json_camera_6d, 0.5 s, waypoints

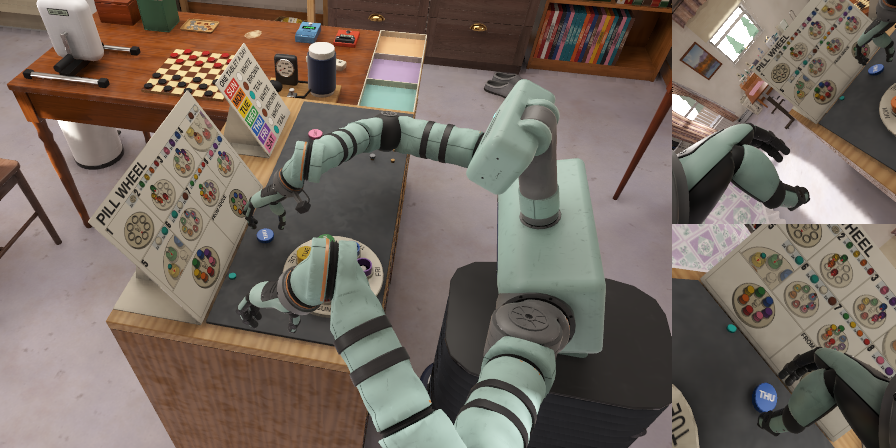R -153 1 1144, 0 69 72, -99 -8 7, 47, tips 13 9 105, 18 69 105, 3 69 105. L -95 151 791, 0 70 72, 96 21 -20, 45, tips 13 -11 105, 18 -69 106, 3 -68 105. Camera 881, 1 -70 -72
{"right": {"position": [-0.153, 0.001, 1.144], "rotation": [-0.106, 0.716, -0.690, -0.994, -0.076, 0.074], "gripper": 0.047, "thumb": [0.013, 0.009, 0.105], "index": [0.018, 0.069, 0.105], "middle": [0.003, 0.069, 0.105]}, "left": {"position": [-0.095, 0.151, 0.791], "rotation": [0.290, -0.686, 0.667, 0.957, 0.211, -0.200], "gripper": 0.045, "thumb": [0.013, -0.011, 0.105], "index": [0.018, -0.069, 0.106], "middle": [0.003, -0.068, 0.105]}}

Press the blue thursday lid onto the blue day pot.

{"right": {"position": [-0.162, 0.009, 1.156], "rotation": [-0.089, 0.714, -0.695, -0.996, -0.074, 0.051], "gripper": 0.047, "thumb": [0.013, 0.009, 0.105], "index": [0.018, 0.069, 0.105], "middle": [0.003, 0.069, 0.105]}, "left": {"position": [-0.095, 0.151, 0.790], "rotation": [0.291, -0.686, 0.667, 0.957, 0.211, -0.200], "gripper": 0.046, "thumb": [0.013, -0.010, 0.105], "index": [0.018, -0.069, 0.106], "middle": [0.003, -0.069, 0.106]}}
